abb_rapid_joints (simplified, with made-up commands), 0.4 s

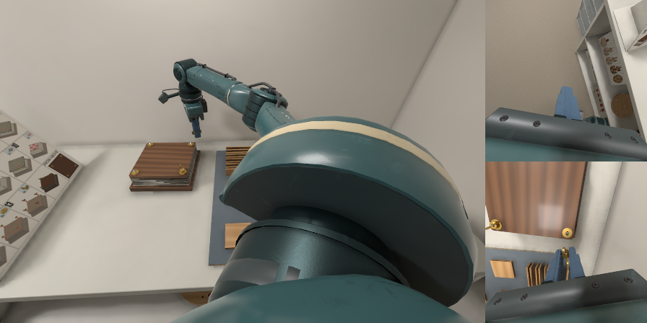R joints 67 60 -52 48 70 -95 -62, 492 -588 115, -1 1 -100, 72 -69 -1, 13. L joints 95 67 -88 128 -104 83 62, 429 251 202, 37 -1 -93, -1 -100 0, 0. Torso joints 366. Base. Head -64 40. Camera 66 -76 523, 33 -69 -64, -90 -43 0
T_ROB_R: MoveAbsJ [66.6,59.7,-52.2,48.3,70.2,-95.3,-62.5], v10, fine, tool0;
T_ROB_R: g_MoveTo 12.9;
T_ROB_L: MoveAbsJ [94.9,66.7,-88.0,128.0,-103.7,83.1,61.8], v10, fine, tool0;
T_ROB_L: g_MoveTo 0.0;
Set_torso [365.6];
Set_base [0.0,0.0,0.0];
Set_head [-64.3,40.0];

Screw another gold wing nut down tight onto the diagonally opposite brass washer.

T_ROB_R: MoveAbsJ [70.1,55.4,-53.3,41.8,67.6,-94.7,-66.6], v80, fine, tool0;
T_ROB_R: g_MoveTo 8.5;
T_ROB_L: MoveAbsJ [94.9,66.7,-88.0,128.0,-103.6,83.1,61.8], v10, fine, tool0;
Set_base [-0.1,0.0,0.0];
